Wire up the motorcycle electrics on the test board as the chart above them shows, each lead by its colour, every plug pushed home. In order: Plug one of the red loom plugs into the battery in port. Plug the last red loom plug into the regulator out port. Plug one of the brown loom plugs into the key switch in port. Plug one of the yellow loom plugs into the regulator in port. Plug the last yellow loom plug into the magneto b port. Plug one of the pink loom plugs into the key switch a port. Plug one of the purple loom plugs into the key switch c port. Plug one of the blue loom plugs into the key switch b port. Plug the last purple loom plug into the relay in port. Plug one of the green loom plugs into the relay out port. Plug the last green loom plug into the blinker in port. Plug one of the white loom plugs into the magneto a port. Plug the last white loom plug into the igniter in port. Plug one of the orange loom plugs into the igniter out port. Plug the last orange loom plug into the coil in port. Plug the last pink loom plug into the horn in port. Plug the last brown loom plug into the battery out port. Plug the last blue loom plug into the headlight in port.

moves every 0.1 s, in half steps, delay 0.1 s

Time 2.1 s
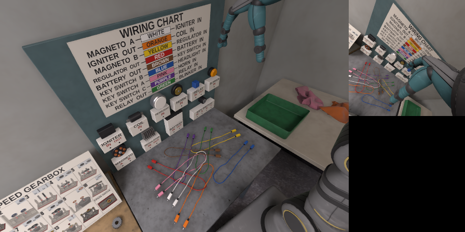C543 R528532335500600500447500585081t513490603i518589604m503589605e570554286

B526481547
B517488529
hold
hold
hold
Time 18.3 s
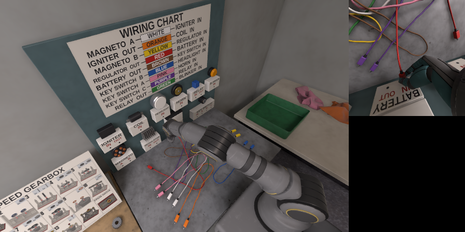C543 R486680405521550584457582462000t515531604i513551605m505538552e522594322

hold
Rt499523489i505475488
hold
hold
R499498504t498512495i502487495
R503498497t500499500i501500500
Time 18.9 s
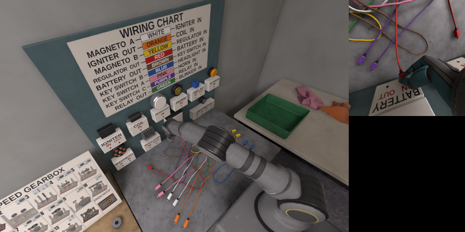C543 R485680406522550584457582462000t516532604i513551605m505538552e522594323

R502492487i500501500
R499486473499500503500t500499500i500501500
R494480451494498506500t500498500i500501500
R484476434487494513500t500498500i500502500
R470476417478488524500t499494500i500504500m500499504
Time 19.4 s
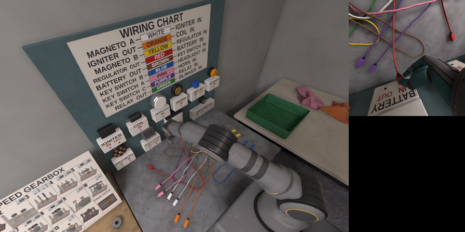C543 R485678401520551583456581461004t516529604i513553605m505538552e522590320

R455478408469482533500t498494500i500503500
R443478403459478543500m500500505
R434476402454476545500t498497500m500500505e571456548
R428474404450474546500m500500502e566474554
R424472405447474545500m500500502
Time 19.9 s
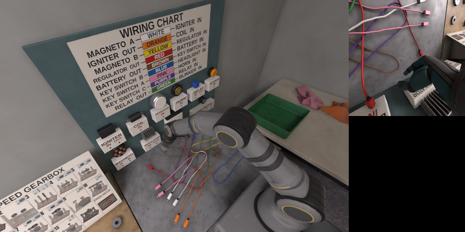C543 R474674382495571570445556438011t514523604i513557605m505537559e532578323

R422478406446474545500m500500502
R422484410445474544500
R424506424447476538500m500500502
R432530440452478533500m500500502
R449554466466484524500
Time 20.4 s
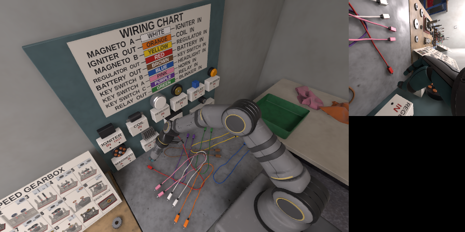C543 R457673363463585538448515416012t513522604i513557605m505537561e540581334

R465568489480492515500
R480564502
R490552508
R496532506
hold
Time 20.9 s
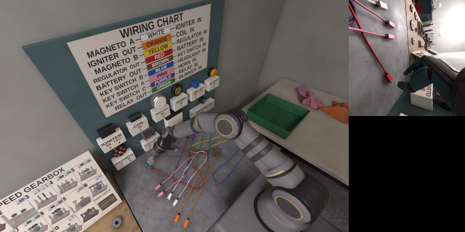C543 R451684360454585526451500413012t513522604i513557605m505537562e538595342

hold
hold
hold
R503516501
R503534501
R505546503
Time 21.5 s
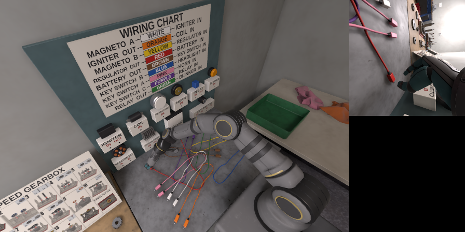C543 R451687360454585526451500413012t513522604i513557605m505537562e537597343

R503546501
R503540501
R502530499
R502518499
hold
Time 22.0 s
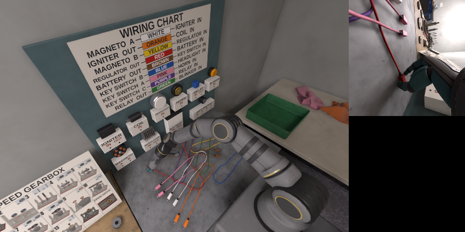C543 R451695360454585526451500413012t513522604i513557605m505537562e536604344

hold
hold
Rt500504500i500495500
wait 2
Rt500503501i501494500
R503496501t500503501i501494500
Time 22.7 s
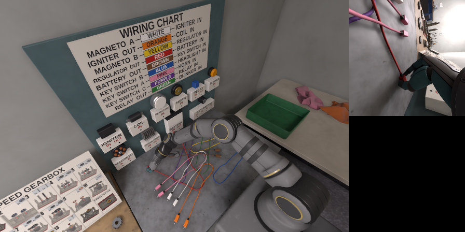C543 R451695360454585526451500413008t513525604i512554606m505537562e537604344

R504486499t500504500e497482492
R506466494t500506499i501492498
R511440488t501513496i502486495m500500498
R518430490507504496500t501510497i502489496m500500497
R523432501521510487500t501508498i501492498
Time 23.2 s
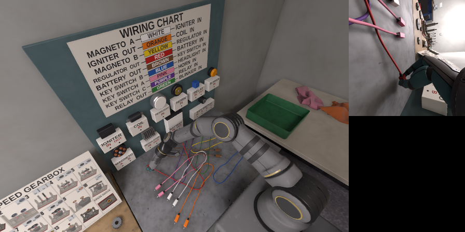C543 R452691359454585526451500413002t512528605i513549606m505537562e537600343

R528444514537516477500t501508497m500500497
R531456523547522470500t501509497i501491497m500500497
R535462529551524464500
R540464531553526462500m500500497
R541466529552526460500
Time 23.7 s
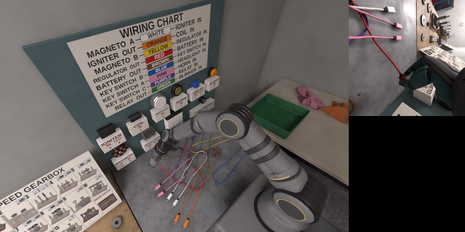C543 R458681362471582549444527421002t512528604i513549606m506537557e536583332

R540472525550526460500t502511497i502489496m500500498
R533484529548526459500t502512497i502488496m500500498
R523498543547526457500t501512496m500500498
R512510555544524460500
R499514561537522465500t501510497i502489496m500501498
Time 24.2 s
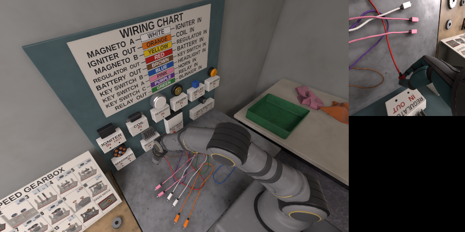C543 R466677369503565576446565446002t513529605i513549606m506537554e524581308

R492518558527516474500t501509497i502490496
R484520547i502490497
R483518533508504491500
R490512520503500497500t501512497i502488496
Rt500510497i501488496
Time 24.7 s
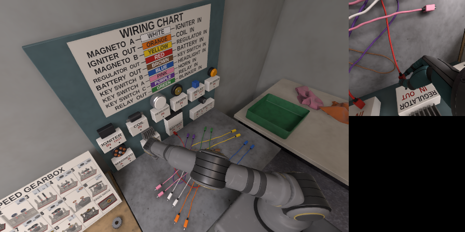C543 R466680380522550584454581464002t513529604i514550606m506538552e514596304

Rt500506498i500492497m500500501
Rt500504499i500494498m500499502
Rm500499503
Rm500499503
hold
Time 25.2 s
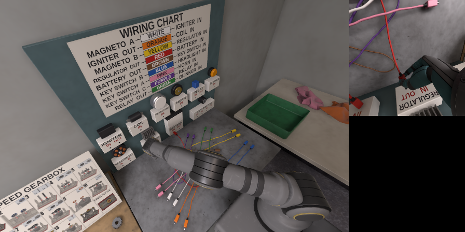C543 R465680381521549585455582464003t513528605i513549606m506537554e514598305

hold
hold
hold
hold
hold
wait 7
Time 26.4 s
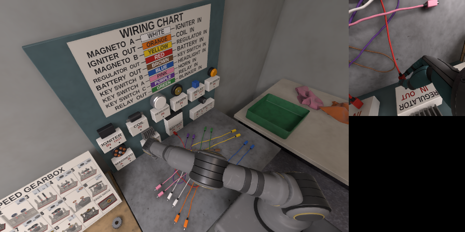C543 R465680381521549585455582464003t513528605i513549606m506537556e514598305

hold
hold
hold
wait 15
R497500509497498499500
R491502518497498497500
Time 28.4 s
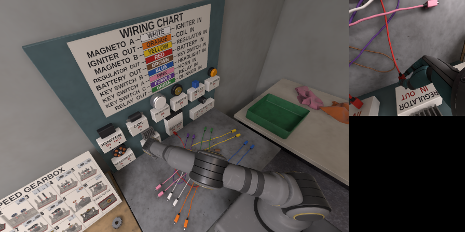C543 R465680381521549585455582464003t513528605i513549606m506537556e514598305

R490502520
R491502518
R494500513
R493498511
R493496511
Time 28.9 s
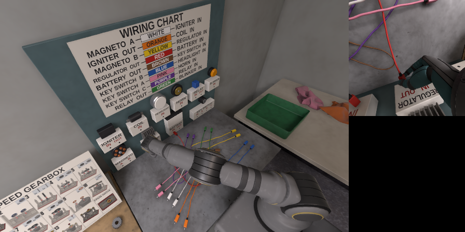C543 R463681384521550584456582463003t513528605i513549606m506537556e514600308

R491494511
R491492511t499507498m500500501
R491492511t499506498
R492494513t499506498
R492496515500498500500
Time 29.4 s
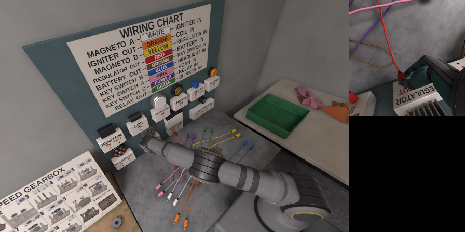C543 R461680385521550584456582463002t514529605i513549606m506537557e514602310

Rt499507498i502492498
R497498509t500508498i502490497m500500498
Rt500510497i502488496
Ri501487496m500500498
Rt499511496i501487495m500500498
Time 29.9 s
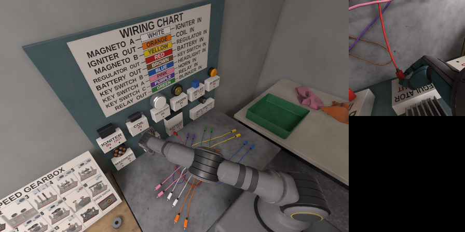C543 R460680387521550584457582462002t514529604i514550606m506537556e514604312

Rt499510497i502488496m500501498
Rt499509497
Ri502489496
hold
hold
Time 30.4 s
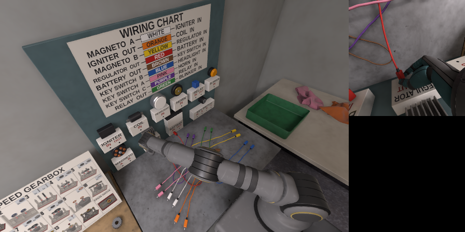C543 R460680387521550584457582462002t514529604i514550606m506538553e514604312

Rt499510497i502488496
Rt499512496i502486495
hold
R503498501t499506498i500493498
R506498494t500499500i499500500e497494484
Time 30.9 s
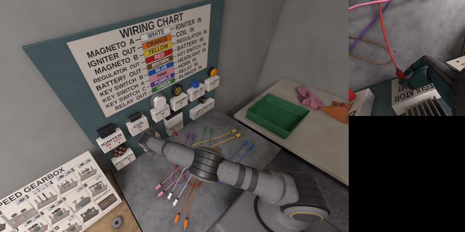C543 R460680387521550584457582462002t514529604i514549606m506538553e514604312

R513500487501502502500i500501500
R518504485503504503500t500498500i500501500
R517504488t500498500i500502500
R512504492t501497500i500503500
Rt500494500i499506499m500500503
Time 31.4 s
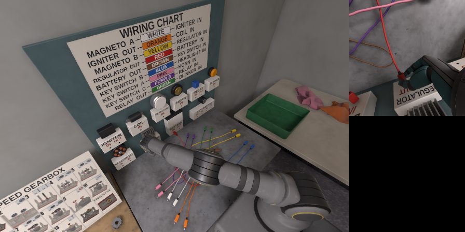C543 R462680385521549584455582464005t513527604i514552606m506538553e513602308

Rt500496500m500499506
Ri499503499m500500505
hold
Rt500504500i500497500m499500505
Rt500506500i501491500
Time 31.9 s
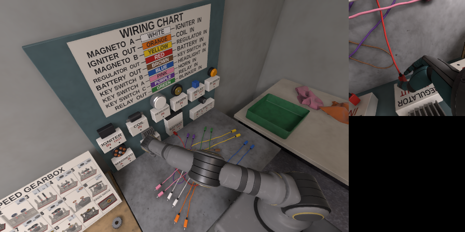C543 R463680384522549585455582464012t513522604i513557605m506537558e513601307

Ri501493500
Rt499505500i500495500m500500501
Rt500501500i500499500
Rt501511496i502489496m500500498
Rt502521491i504479490m500500497
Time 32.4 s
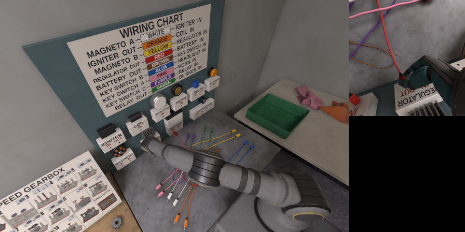C543 R463680384522549585455582464004t513527605i513551606m505537563e513601307

Rt503526487i505474486
Rm500500497
Rt503526488i505474487
R501498502m500500497
R497498505
R493498511
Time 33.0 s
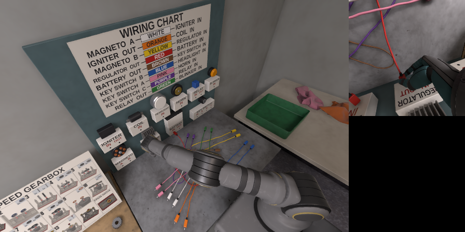C543 R463680384522549585455582464001t513530604i514549605m505537558e513601307

R490496514t502523489i504477488m500500498
R487496517t502522490i504478489m500500498
R487496519t501520491i504479490m500500498
R490496520t500519492i503480490m500500498
Rm500500498
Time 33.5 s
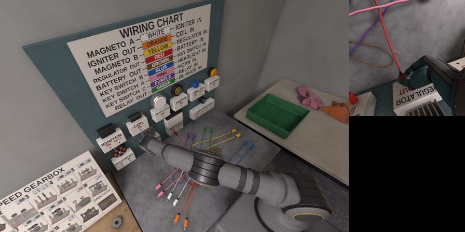C543 R461680385522549584455582464001t515530604i514549605m505537555e513603309

Rt499520492
Rt498521491i504478490m500501498
Rt499524489i505475487
Rt499525488i505474486
Rt499524489i505475487
R498498507t499512496i502487495
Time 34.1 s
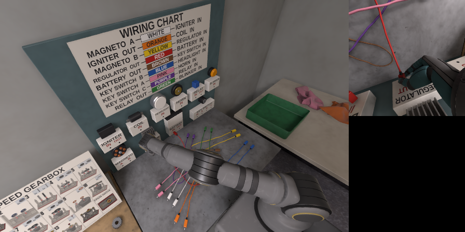C543 R461680386522549584455582464001t516530604i514549605m505538552e513604310

R502498499t500499500i501500500
R503494489i500501500
R503488476t500498500i500502500
R510482459499506504500t500498500i500502500
R518476441498516507500t500497500i500503500
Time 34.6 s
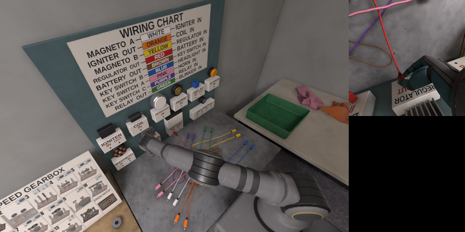C543 R461679384522549584455582464005t516527604i514552605m505538552e513602308

R538476437494532513500t500496500i500503500m500500502
R559480443491546518500t498496500i499503500m500499505
R575486458490558522500
R580492474492566526500t497498500i499502500
R577496485493568530500m500498504e514470466
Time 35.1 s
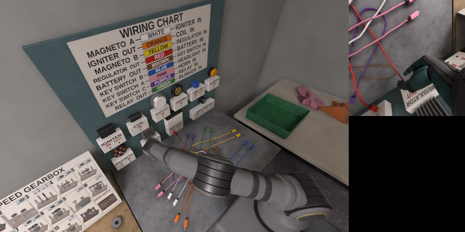C543 R471676372537555575438575475011t515523604i513556605m505537556e515592298

R574498494496570531500
R568498503499570530500m500499503
R566498510501570529500m500500502
R564496515506570530500
R564496521508570529500
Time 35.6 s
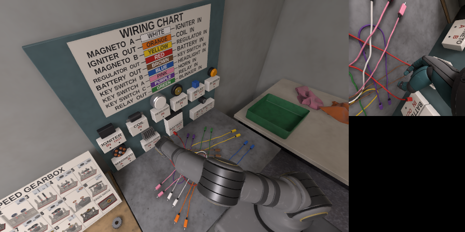C543 R485676371555566551420559509011t513522604i513557605m505535560e518587292

R565494525511570528500m500501501
R566492529513570525500m500501501
R571490531516568524500m500501501
R576490532520568523500m500501501
R583490534522568522500e486536469
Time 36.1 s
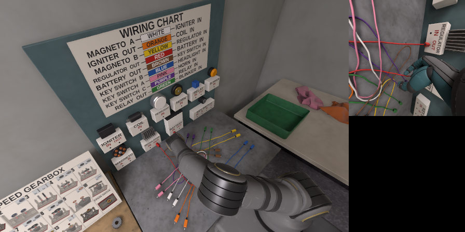C543 R499675375561574529425541552012t513522604i513557605m505536562e518588288

R587488534523570520500e484544470
R593488532525570517500
R600488530528570514500
R609490529529568511500
R616494527530568509500
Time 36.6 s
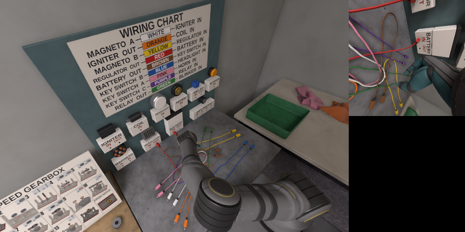C543 R517673380561579512456521587012t513522604i513557605m505537562e515595283

R623502522529568505500
R628514517528566503500
R609534512523552501500
R577558510515532499500e487570519
R543568509
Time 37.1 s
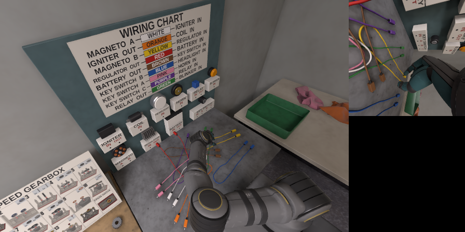C543 R541675383561580500497502600012t513522604i513557605m505537562e511609283

R521564506502506499500
R507544502
R504524501
hold
hold
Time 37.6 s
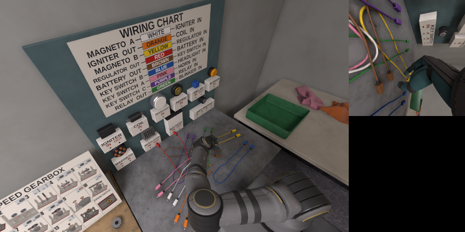C543 R544685384561579499502500600012t513522604i513557605m505537562e510617286

hold
R500504500t500499500
R501518502t500501500i500498500
R501534502t500508499i501492498m500500499
R501544502499502498500t500502500i500498500m499500500
R501546502t500509498i501492498m500500498
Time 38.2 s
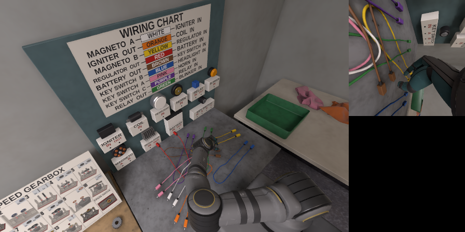C543 R544688384561579499502500600010t513523604i513555605m505537562e510619286

R501540502t500497501i500504501m500500501
R501532502
Ri499505501
hold
hold
